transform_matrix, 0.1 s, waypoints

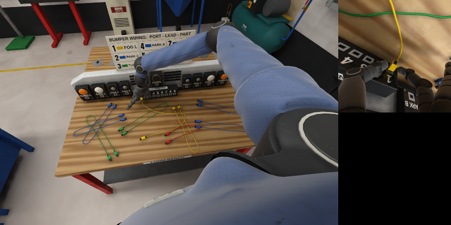R 888 -251 905, 28 1 -96, -14 99 -3, 78, tips 0 -28 174, 15 126 155, -15 19 178. Base. Head -30 53. Camera 122 -43 1750, 52 -31 -80, -51 -86 0
matrix: -0.948 -0.144 0.283 0.888 -0.147 0.989 0.010 -0.251 -0.281 -0.032 -0.959 0.905; gripper: 0.078; thumb: 0.000 -0.028 0.174; index: 0.015 0.126 0.155; middle: -0.015 0.019 0.178
base: 0.000 0.000 0.000
head: -0.532 0.918

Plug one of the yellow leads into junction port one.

matrix: -0.949 -0.155 0.276 0.891 -0.156 0.988 0.017 -0.254 -0.275 -0.027 -0.961 0.905; gripper: 0.071; thumb: 0.000 -0.021 0.177; middle: -0.015 0.018 0.178
head: -0.524 0.916
